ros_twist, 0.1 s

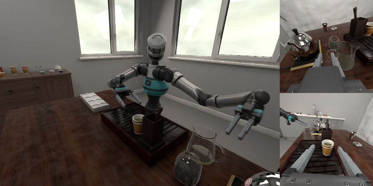R 455 273 161, 15 96 -24, 99 -16 0, 80. L 288 684 140, 90 -5 -43, -9 -99 -8, 29. Camera 819 763 438, -61 -72 -34, -77 64 2

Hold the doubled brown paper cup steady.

finished: true
